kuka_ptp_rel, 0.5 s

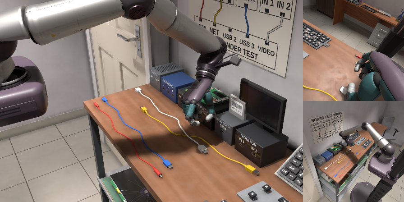R joints 23 78 34 57 124 -98 11, 551 -180 97, 0 -33 -94, -98 -18 6, 17, tips 17 25 106, 17 69 107, 6 43 74, -10 40 66, -22 39 60. Torso joints 852. Base. Camera 45 -872 637, 39 79 -47, 88 -47 -5

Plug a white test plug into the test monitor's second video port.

PTP_REL {A1 -2.44, A2 6.83, A3 0.17, A4 -9.88, A5 2.85, A6 -0.76, A7 6.69}
GRIP(16.8)
